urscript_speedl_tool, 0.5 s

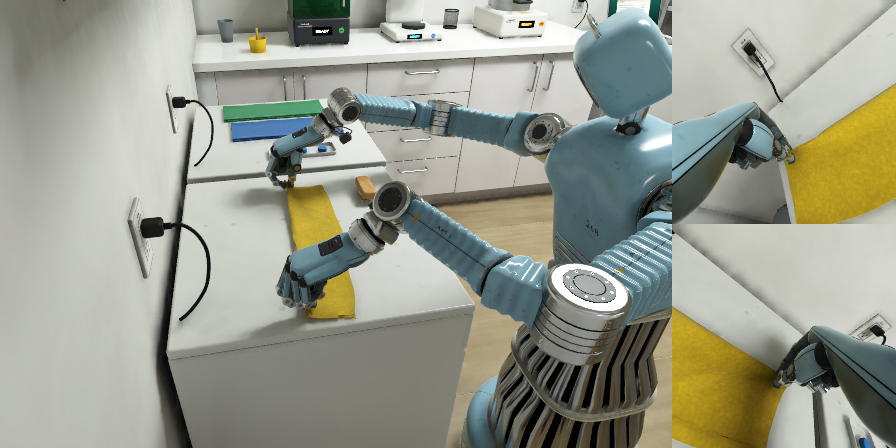R -132 570 1080, 2 100 0, -99 2 -16, 0, tips 17 76 127, 19 91 126, 7 70 68, -10 65 58, -22 63 51. L -57 569 628, 1 100 0, 98 -1 18, 0, tips 18 -76 127, 19 -92 127, 7 -70 79, -10 -65 58, -22 -62 51. Camera 600, 0 54 84, 100 0 0

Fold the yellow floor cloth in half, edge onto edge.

speedl(in_tool([0.001, 0.003, 0.003, 0.00, 0.00, 0.00]), a=5) # right
rq_move(255) # right
set_thumb([0.000, 0.000, 0.000]) # right
set_index([0.000, 0.000, 0.000]) # right
set_middle([0.000, 0.000, 0.000]) # right
set_ring([0.000, 0.000, 0.000]) # right
set_little([0.000, 0.000, 0.000]) # right
speedl(in_tool([-0.001, -0.003, 0.004, 0.00, 0.00, 0.00]), a=5) # left
rq_move(254) # left
set_thumb([0.000, 0.000, 0.000]) # left
set_index([0.000, 0.000, 0.000]) # left
set_middle([0.000, 0.000, 0.000]) # left
set_ring([0.000, 0.000, 0.000]) # left
set_little([0.000, 0.000, 0.000]) # left
